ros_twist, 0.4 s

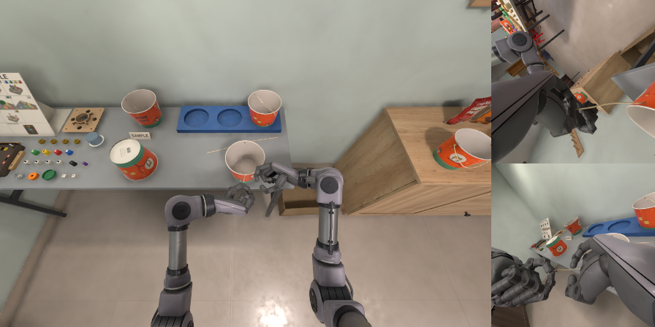R 452 -40 1013, -42 81 -41, 89 45 -3, 4, tips 15 33 109, 22 60 110, 5 44 74, -11 40 66, -27 38 59. L 433 -15 1033, 78 -61 -14, 61 69 38, 0, tips 14 -41 108, 21 -48 109, 5 -45 63, -12 -43 56, -28 -40 51. Base. Head 0 62. Camera 224 0 1596, 47 0 -88, 0 -100 0

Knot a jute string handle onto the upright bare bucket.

right_twist: {linear: {x: -0.003, y: 0.003, z: 0.001}, angular: {x: 0.00, y: 0.03, z: -0.04}}
right_gripper: {position: 0.004}
right_thumb: {thumb_x: 0.000, thumb_y: 0.000, thumb_z: 0.000}
right_index: {index_x: 0.000, index_y: 0.000, index_z: 0.000}
right_middle: {middle_x: 0.000, middle_y: 0.000, middle_z: 0.000}
right_ring: {ring_x: 0.000, ring_y: 0.000, ring_z: 0.000}
right_little: {little_x: 0.000, little_y: 0.000, little_z: 0.000}
left_twist: {linear: {x: -0.001, y: 0.000, z: 0.005}, angular: {x: -0.01, y: 0.01, z: 0.01}}
left_gripper: {position: 0.000}
left_thumb: {thumb_x: 0.000, thumb_y: 0.000, thumb_z: 0.000}
left_index: {index_x: 0.000, index_y: 0.000, index_z: 0.000}
left_middle: {middle_x: 0.000, middle_y: 0.000, middle_z: 0.000}
left_ring: {ring_x: 0.000, ring_y: 0.000, ring_z: 0.000}
left_little: {little_x: 0.000, little_y: 0.000, little_z: 0.000}
cmd_vel: {linear: {x: 0.000, y: 0.000}, angular: {z: 0.000}}
head: {pan: 0.00, tilt: 0.00}
